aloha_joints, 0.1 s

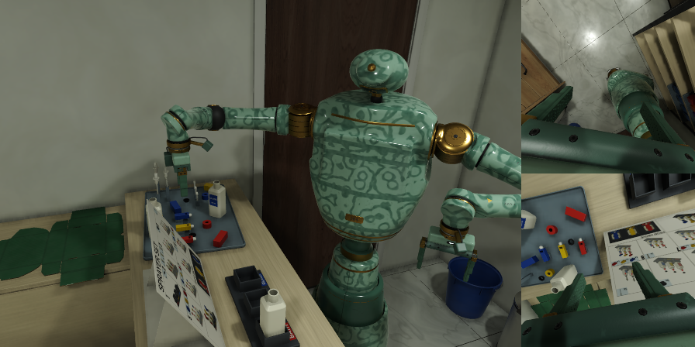R joints 86 75 -67 93 137 -132 -67, 430 -479 1148, 0 1 -100, 73 68 0, 76. L joints 46 74 -62 143 103 -107 101, 270 282 991, 0 0 -100, 0 -100 0, 110. Torso joints 409. Base. Camera 1286 196 1694, -82 -39 -42, -44 90 1
[0.811, 1.296, -1.082, 2.504, 1.792, -1.876, 1.758, 1.00, 1.497, 1.304, -1.177, 1.618, 2.388, -2.299, -1.173, 0.69, 0.409, 0.000, 0.000, 0.000]

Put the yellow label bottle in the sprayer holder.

[0.811, 1.296, -1.083, 2.504, 1.792, -1.878, 1.759, 1.00, 1.481, 1.395, -1.149, 1.563, 2.390, -2.315, -1.298, 0.69, 0.409, 0.000, 0.000, 0.000]
